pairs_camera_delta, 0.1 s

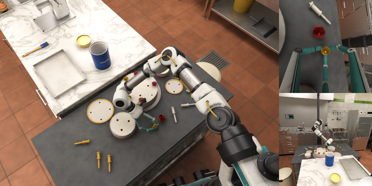R 93 202 1311, 68 58 46, 0 62 -78, 29, tips 0 -20 199, 19 10 199, -18 10 199. Base. Camera 1258, -3 -51 -86

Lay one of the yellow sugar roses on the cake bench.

position x=+0 y=-4 z=-5 grip=+2 thumb thumb_x=+0 thumb_y=-1 thumb_z=+0 index index_x=+1 index_y=+1 index_z=+0 middle middle_x=-1 middle_y=+1 middle_z=+0 | base forward=+0 left=+0 turn_left=+0.0
